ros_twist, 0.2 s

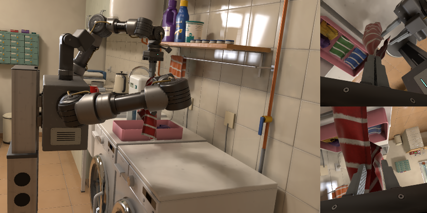R 448 42 1092, -1 87 -50, -100 -1 0, 31. L 477 88 1240, 0 0 -100, -86 -50 0, 2. Base. Camera -46 -1429 1375, 35 92 -18, 94 -34 8

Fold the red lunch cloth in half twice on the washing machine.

right_twist: {linear: {x: 0.000, y: 0.000, z: 0.000}, angular: {x: 0.00, y: 0.00, z: 0.00}}
right_gripper: {position: 0.022}
left_twist: {linear: {x: 0.000, y: 0.000, z: 0.000}, angular: {x: 0.00, y: 0.00, z: 0.00}}
left_gripper: {position: 0.000}
cmd_vel: {linear: {x: 0.000, y: 0.000}, angular: {z: 0.00}}
